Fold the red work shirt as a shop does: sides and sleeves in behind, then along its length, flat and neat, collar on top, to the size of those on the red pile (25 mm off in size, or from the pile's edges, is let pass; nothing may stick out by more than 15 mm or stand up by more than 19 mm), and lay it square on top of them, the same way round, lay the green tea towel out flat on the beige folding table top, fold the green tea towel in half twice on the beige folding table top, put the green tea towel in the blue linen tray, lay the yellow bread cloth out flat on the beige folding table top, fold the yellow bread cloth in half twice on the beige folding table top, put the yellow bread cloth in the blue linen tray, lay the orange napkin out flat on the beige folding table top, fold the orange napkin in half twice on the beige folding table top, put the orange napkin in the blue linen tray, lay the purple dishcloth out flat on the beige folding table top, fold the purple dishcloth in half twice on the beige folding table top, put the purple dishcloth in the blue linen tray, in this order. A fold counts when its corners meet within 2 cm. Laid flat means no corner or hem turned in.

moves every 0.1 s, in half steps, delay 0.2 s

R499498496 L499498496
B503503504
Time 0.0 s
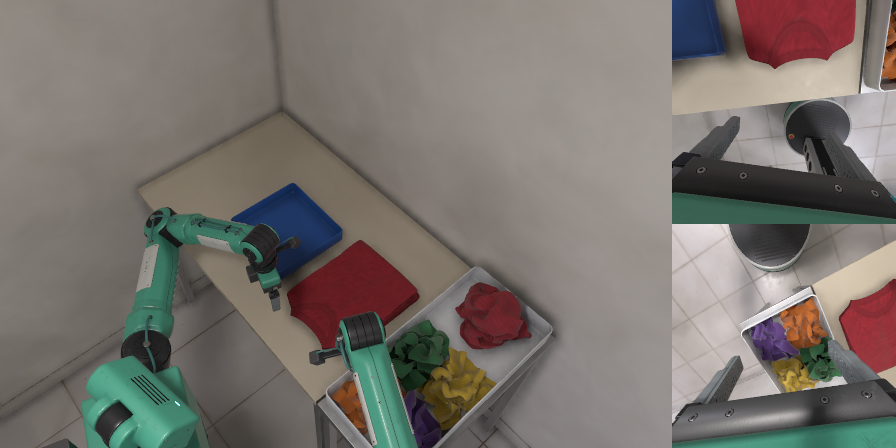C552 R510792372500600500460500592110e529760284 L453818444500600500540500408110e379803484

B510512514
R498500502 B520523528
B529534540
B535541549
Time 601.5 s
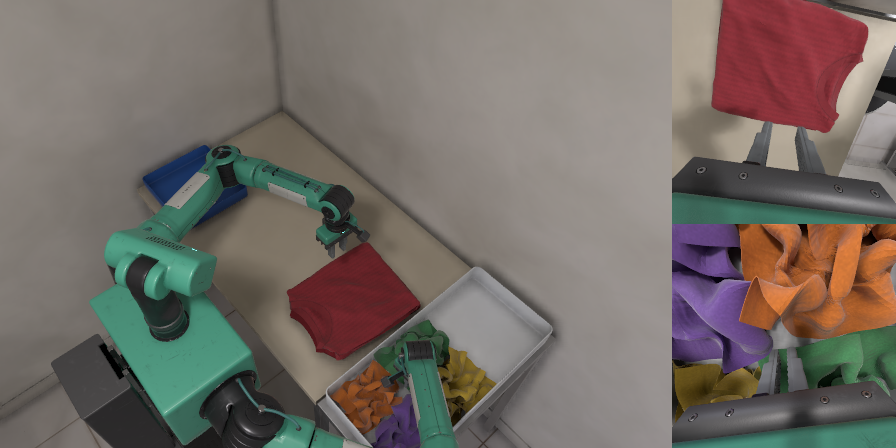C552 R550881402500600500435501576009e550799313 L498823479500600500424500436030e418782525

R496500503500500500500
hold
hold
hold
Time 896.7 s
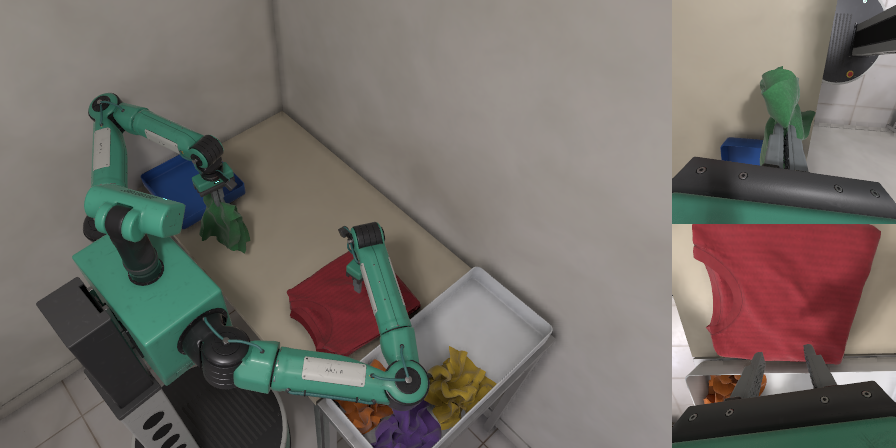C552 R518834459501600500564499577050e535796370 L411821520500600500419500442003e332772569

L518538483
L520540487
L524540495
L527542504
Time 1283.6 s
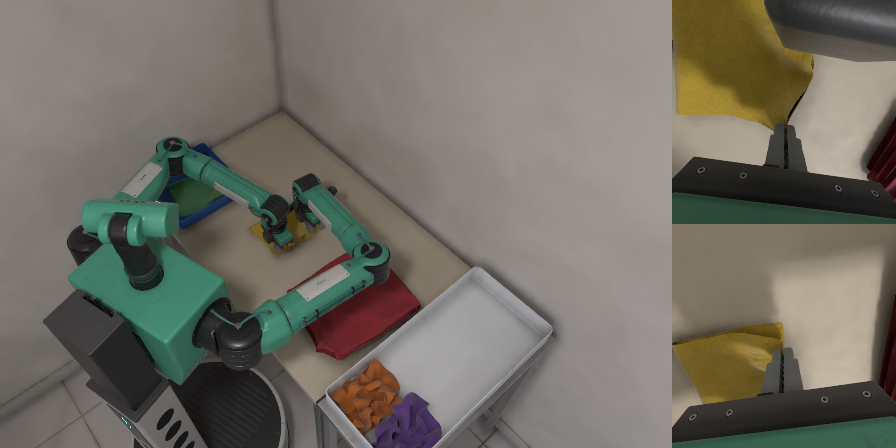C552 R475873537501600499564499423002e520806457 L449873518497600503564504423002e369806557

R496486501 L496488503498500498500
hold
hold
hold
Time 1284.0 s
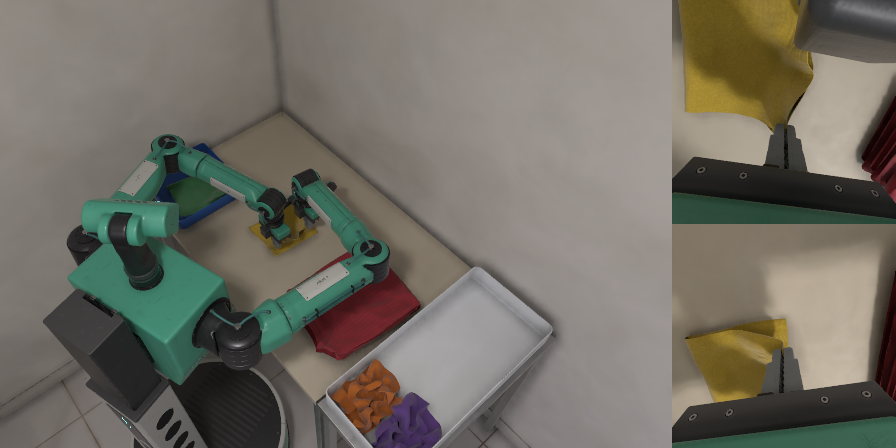C552 R474869538500600499564500423002e520804458 L448870519500600500564501423002e366804559

hold
hold
L498500498
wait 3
R496494503 L496494501
R495488505 L493488505
R491476509 L489476510
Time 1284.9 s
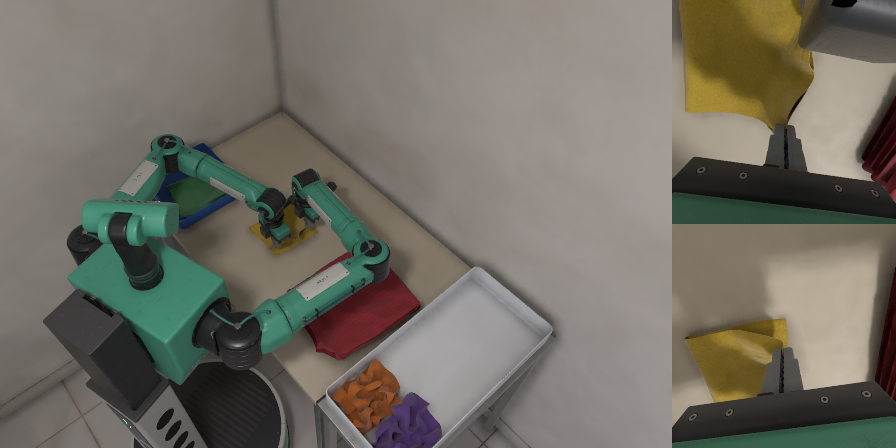C552 R474869538500600499564499423002e520804458 L448870518499600500564501423002e366804559

R488466514 L486464514
R484456518 L481456521
R481454521 L477452525
R479454525 L474452528
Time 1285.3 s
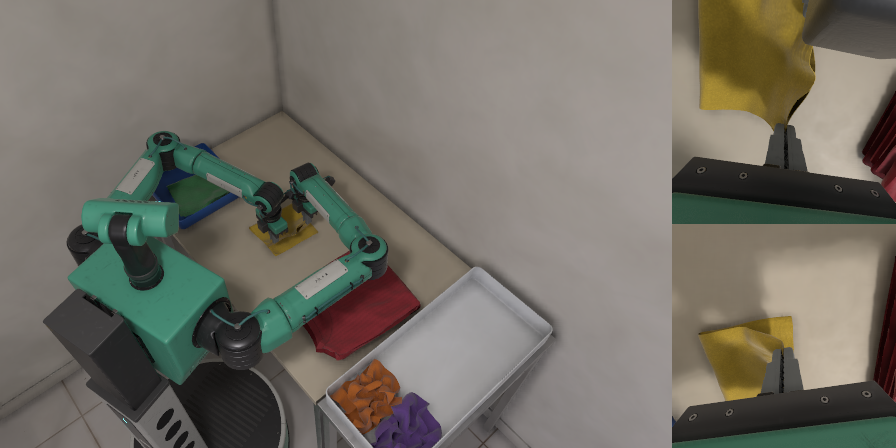C552 R472864541500600499564500423002e518802460 L446864521500600501564501423002e363802560

R478454529 L474454530
R474456530 L472456530
R472456530 L470458532
R470458530502500500500 L470460532
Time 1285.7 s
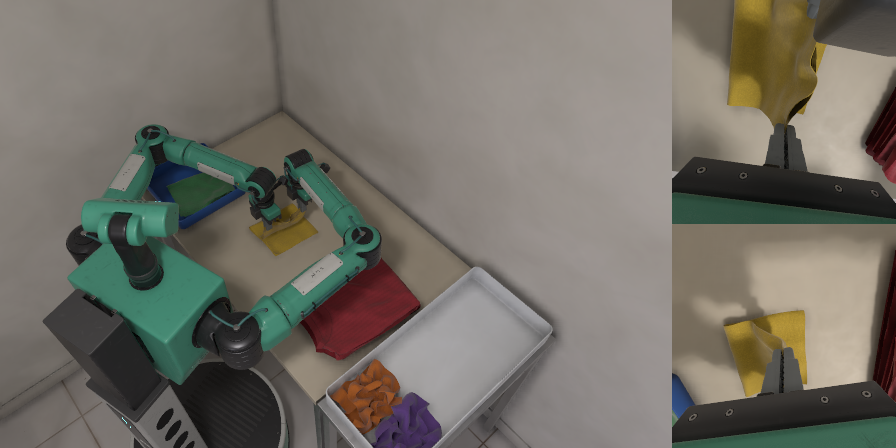C552 R468854547500600499564499423002e513796466 L440854528500600500564500423002e354796562

R470464532 L468464535
R469468537 L467468537
R467472539 L465472539
R465478539 L463480539
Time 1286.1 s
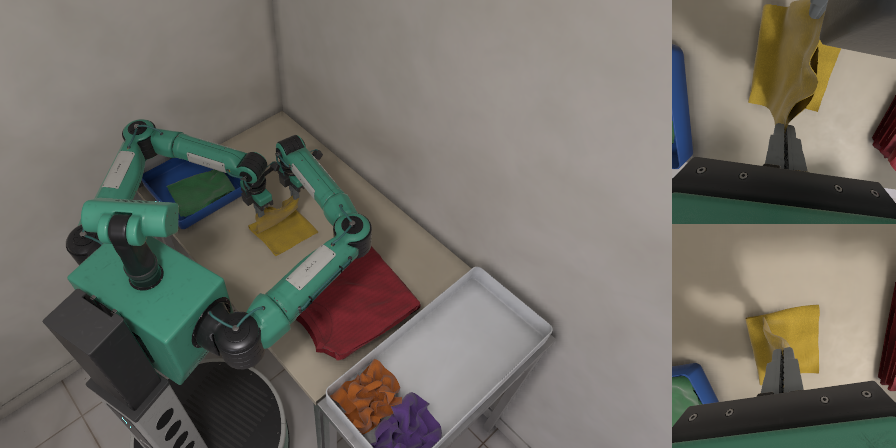C552 R462847554500600500564500423002e508793471 L435847535500600500564500423002e347793563

R465484539 L461484542
R465490541 L462488544
R465494541 L464492543
R465498541 L464498543e457496498
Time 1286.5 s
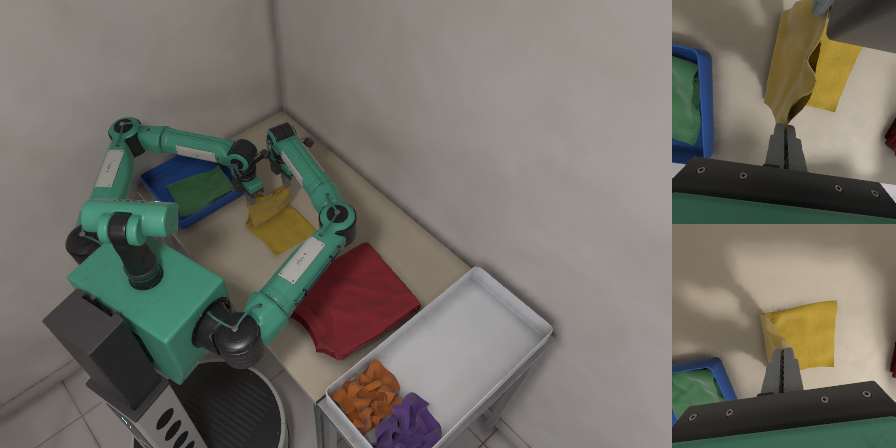C552 R455843563500600499564500423002e498791478 L427843544500600500564500423002e338792564

R465502541e436502537 L462504544
R465508541 L462506544
R465510541 L461512542
R465522539 L463520539
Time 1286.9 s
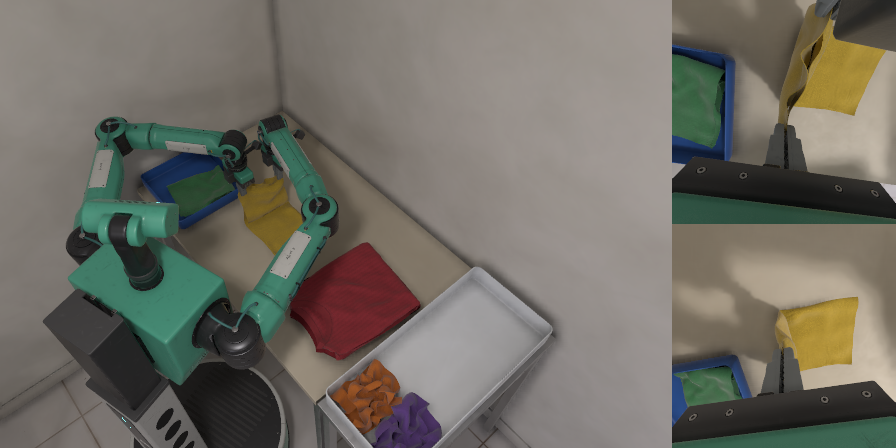C552 R448843572500600499564500423002e486792486 L419843554500600500564500423002e328791563

R469524537 L467522537
R470528534 L468528535
R474530532 L470532532
R477532527 L475532528
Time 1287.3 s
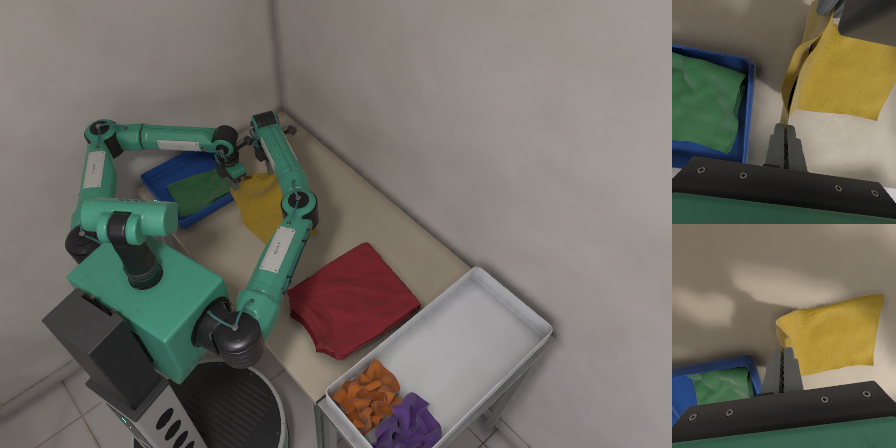C552 R441848581500600499564499423002e472793492 L411848562500600500564500423002e319793562

R483530521 L481530521
R487522512 L488522514
R493512505 L493512507
R498506498 L496504503
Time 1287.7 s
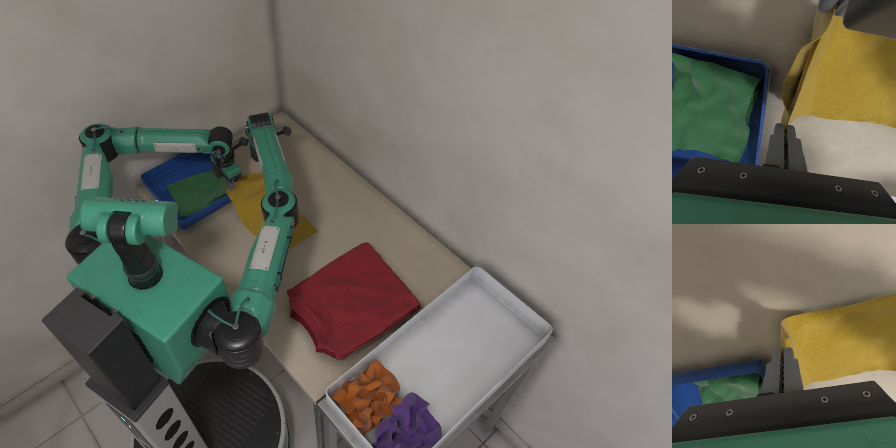C552 R436855587500600499564500423002e456798496 L406855569500600500564500423002e314797562

L500500498
hold
hold
hold
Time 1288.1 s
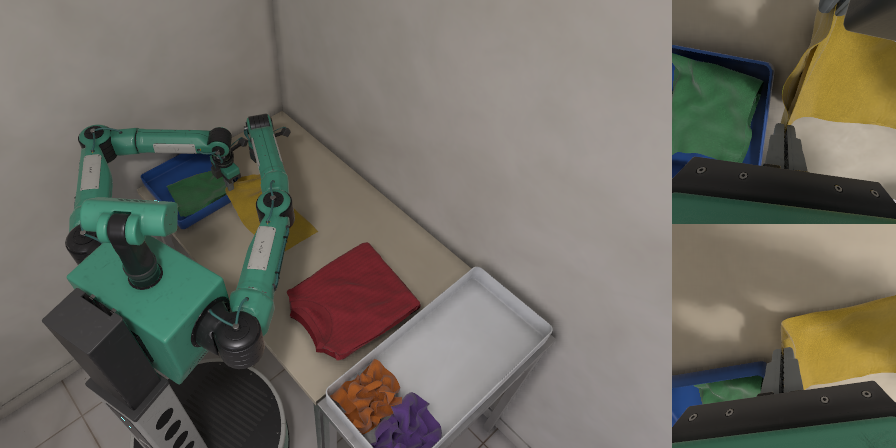C552 R435856588500600500564500423002e455799496 L406856569500600500564501423002e313797561

hold
R501496494 L501496496
R501496492
R501496492 L501496496
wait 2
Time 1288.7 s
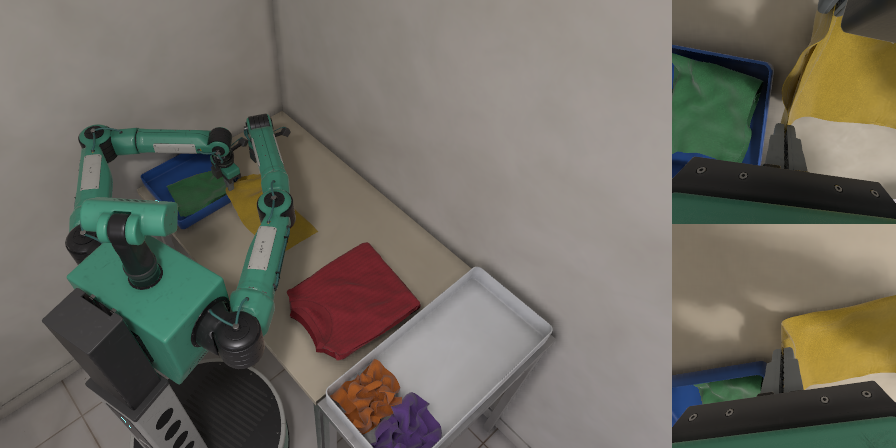C552 R435856588500600500564500423002e455799496 L406856569500600500564501423002e313797561

hold
R501494494 L503494495
R503490492 L505490493
R507484489 L510484486
R508480487 L515478480
R510474483 L519472473
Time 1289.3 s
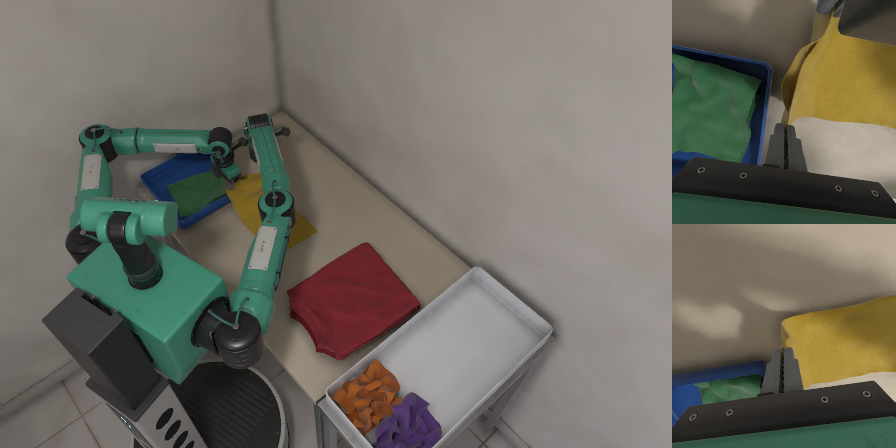C552 R436855587500600500564500423002e458798496 L406855569500600500564501423002e314797562

R512470482 L520470471
R513468480 L522470471
R513470478 L525472472
R517474477 L526474470
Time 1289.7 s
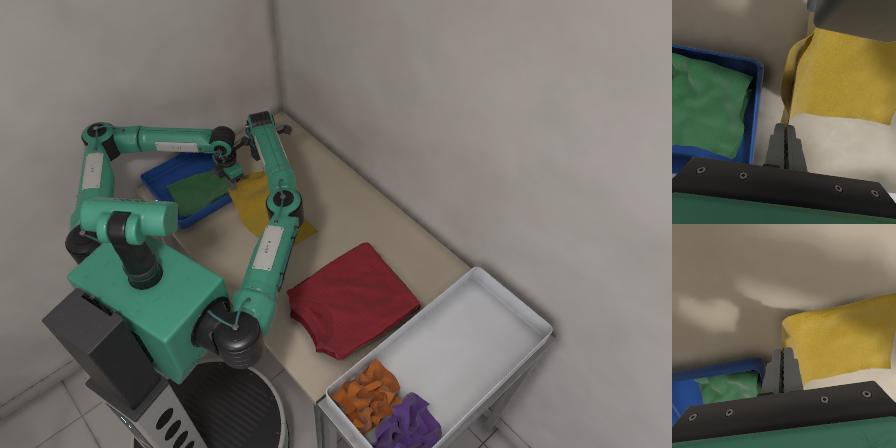C552 R437851585500600500564500423002e463795495 L410850564500600500564501423002e317795562

R521476475 L526478468
R522478471 L526480466
R522480467 L525482464
R520484469 L524484466
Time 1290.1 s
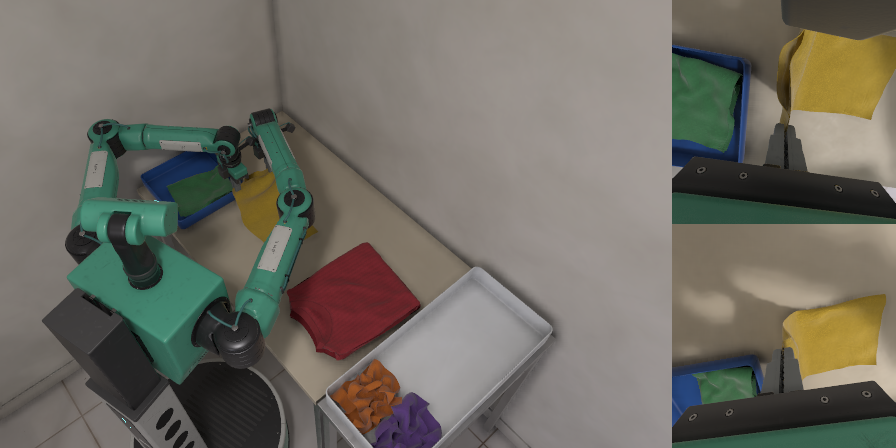C552 R441845581500600500564500423002e471792492 L415845559500600500564501423002e322793563

R519488473 L521486473
R514490482 L516490482
R508492487 L508492487
L503496494
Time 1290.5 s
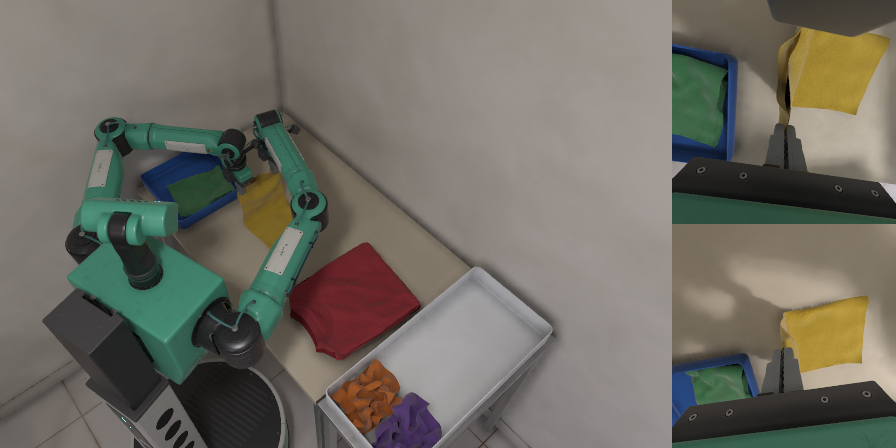C552 R445842575500600500564500423002e480790489 L420842552499600500564501423002e328791563

R501498496
hold
hold
R501498496
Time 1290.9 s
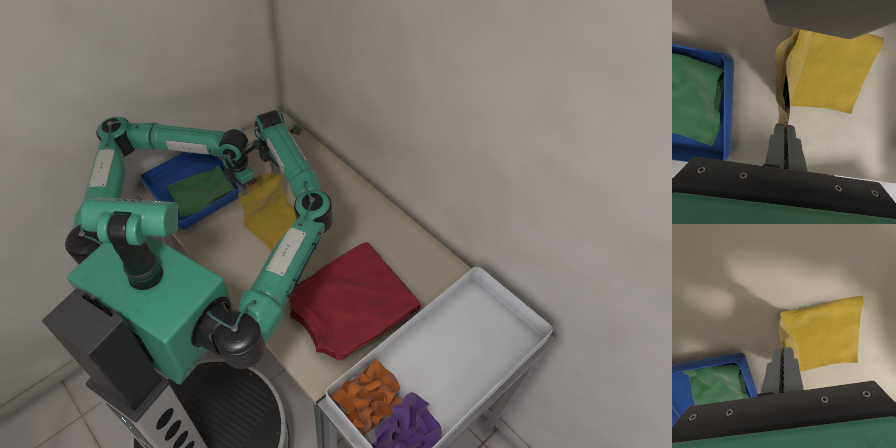C552 R446842574500600500564500423002e482790488 L421842551500600500564501423002e329791563

hold
hold
R503498494 L503498494
R509500489 L507500489
R515502480 L514502482
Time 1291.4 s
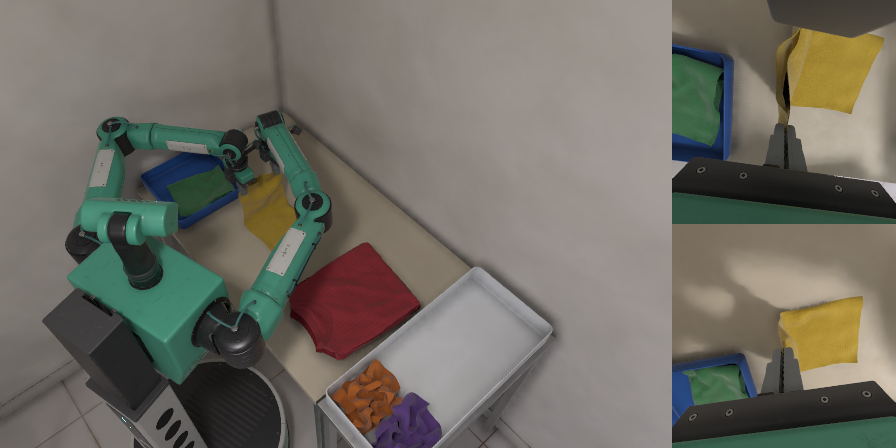C552 R446842574500600500564500423002e482790488 L421842551500600500564501423002e329791563

R521504473 L517504477
R526506466 L523506473
R529508464 L524508470
R529510462 L526510468
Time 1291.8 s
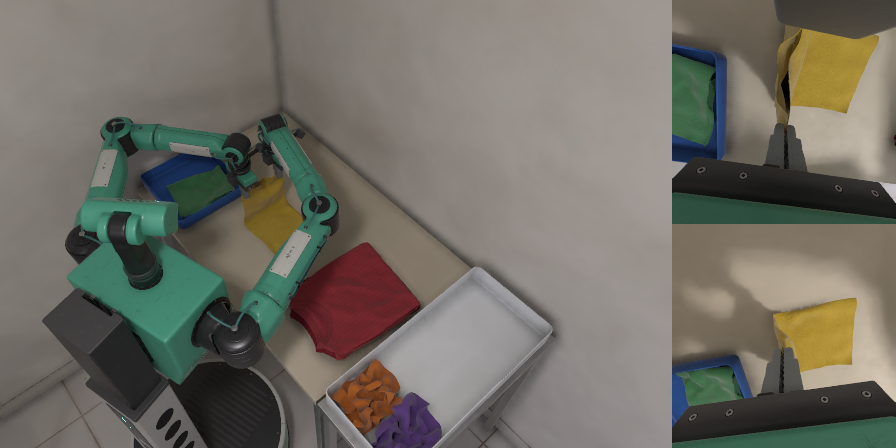C552 R450843570500600500564500423002e487790485 L424843548499600500564501423002e332791564

R529512462 L526512466
R529514462 L526514466e530502500
R529516464 L524516466
R528518466 L524518466
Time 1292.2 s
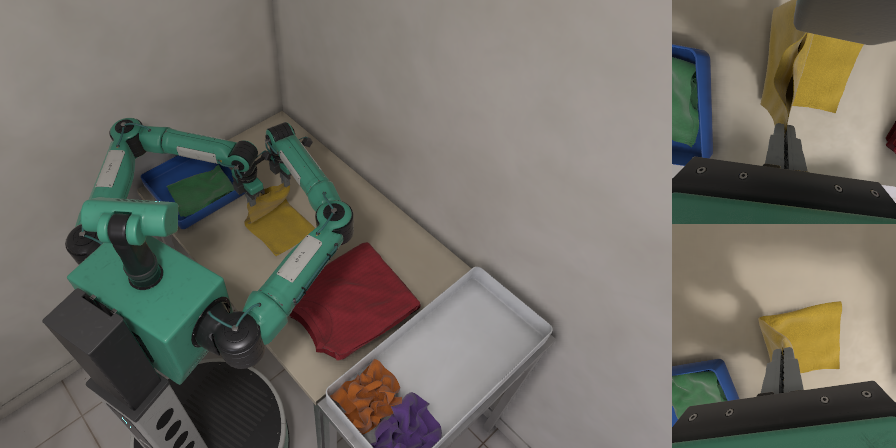C552 R456845563500600500564500423002e496791480 L429845542499600500564501423002e338792564

R526522466 L526522468
R524522468 L526522470
R524524468 L522524471
R522528471 L520528471
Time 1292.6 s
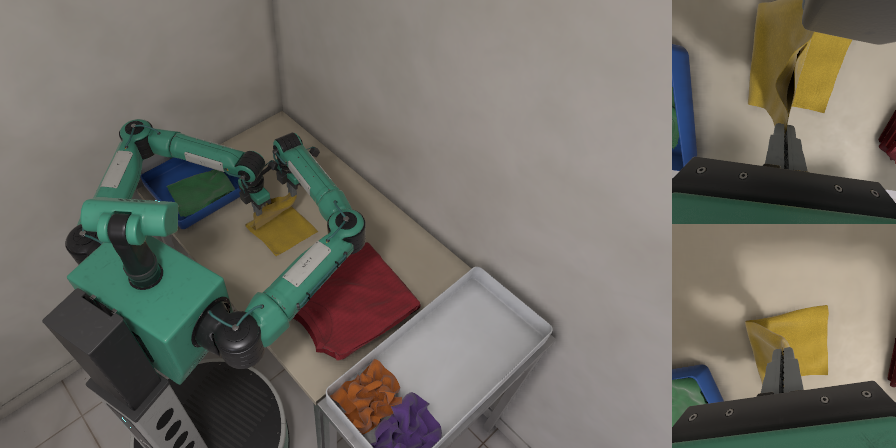C552 R461850556500600500564500423002e504793474 L434850536499600500564501423002e345793563

R523532473 L521532473
R521532473 L519534475
R519532475 L517536476
R517536477 L515536478
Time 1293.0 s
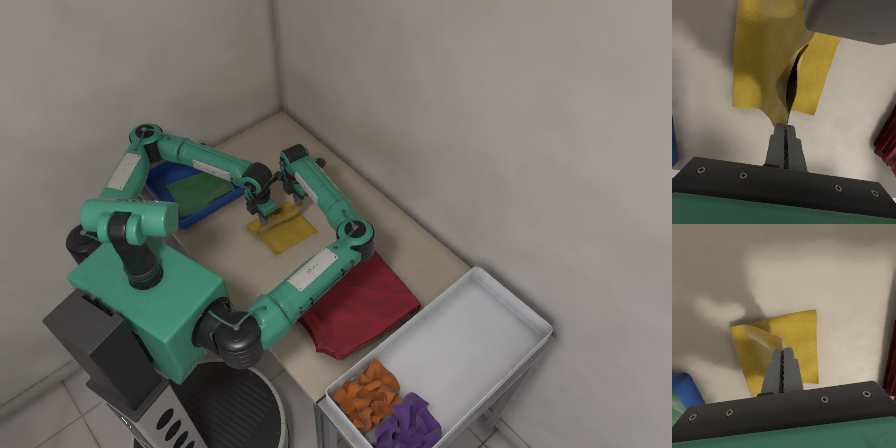C552 R467857550500600500564500423002e511797468 L439857529499600500564501423002e353798562

R515538478 L515536480
R513538480 L514538482
R514540482 L512540482
R510542485 L510540485
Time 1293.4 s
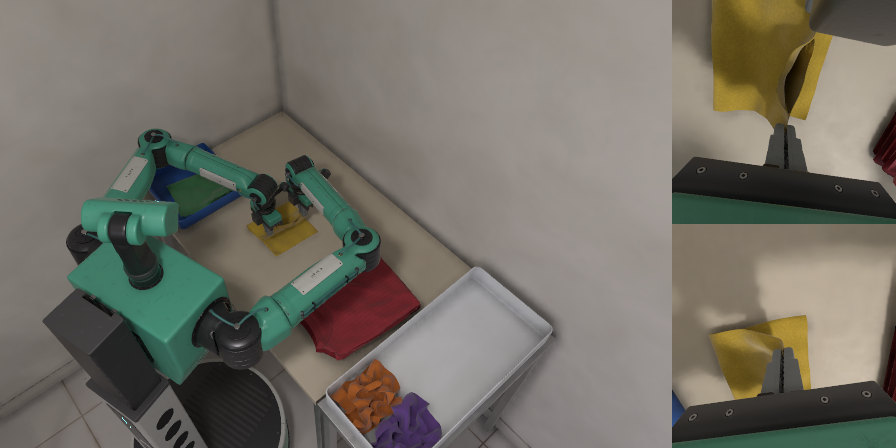C552 R470864546500600500564500423002e514800465 L442864526499600500564501423002e357801561

R508540485 L508540487
R505536489 L505538491
R503532494 L503534494
R501522496 L501524496
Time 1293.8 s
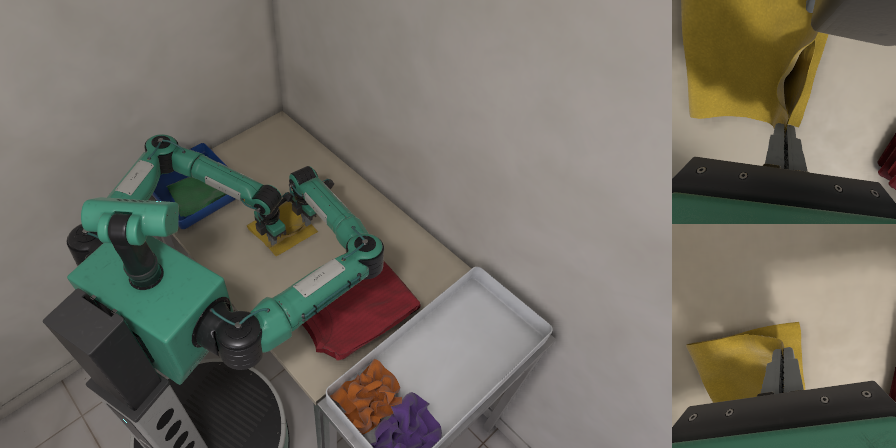C552 R472873543500600500564500423002e516805462 L444873523499600500564501423002e360806560

R499514496 L501514496
hold
R500500498
hold
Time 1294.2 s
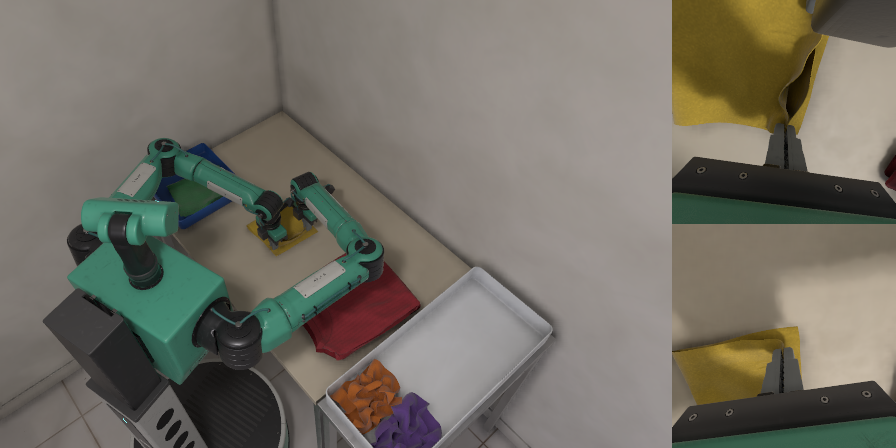C552 R473878543500600500564500423002e516808462 L445878522500600500564501423002e361809560

L498498500
hold
hold
R498498500
R496498503 L498500500
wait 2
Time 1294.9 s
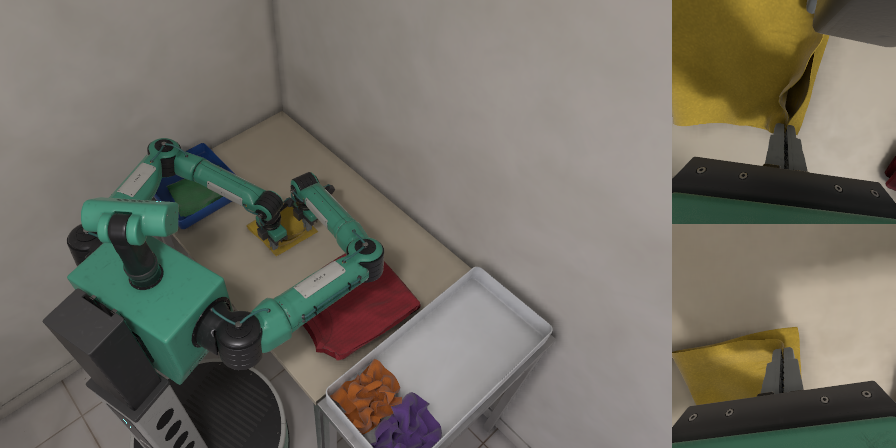C552 R473878543500600500564500423002e516808462 L445878523499600500564501423002e361809560

L498498498
hold
R500498498500500500514 L498498498500500500515
L500498498500500500514
hold
